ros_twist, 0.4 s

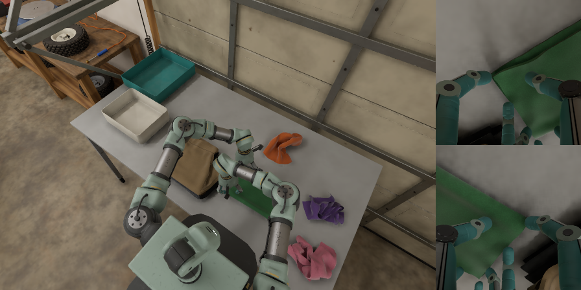R 434 131 850, 9 -13 -99, -3 99 -13, 53, tips 0 -34 146, 30 17 147, -30 17 146. L 568 135 852, 1 -13 -99, 4 -99 13, 54, tips 0 35 147, 30 -18 147, -30 -17 147. Base. Camera 1 -114 1959, 45 33 -83, 59 -81 0

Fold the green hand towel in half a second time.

right_twist: {linear: {x: 0.004, y: 0.015, z: -0.006}, angular: {x: 0.06, y: 0.08, z: 0.00}}
right_gripper: {position: 0.053}
right_thumb: {thumb_x: 0.000, thumb_y: 0.000, thumb_z: 0.000}
right_index: {index_x: 0.000, index_y: 0.000, index_z: 0.000}
right_middle: {middle_x: 0.000, middle_y: 0.000, middle_z: 0.000}
left_twist: {linear: {x: 0.002, y: 0.013, z: -0.012}, angular: {x: 0.05, y: 0.01, z: 0.00}}
left_gripper: {position: 0.053}
left_thumb: {thumb_x: 0.000, thumb_y: 0.000, thumb_z: 0.000}
left_index: {index_x: 0.000, index_y: 0.000, index_z: 0.000}
left_middle: {middle_x: 0.000, middle_y: 0.000, middle_z: 0.000}
cmd_vel: {linear: {x: 0.000, y: 0.000}, angular: {z: 0.000}}
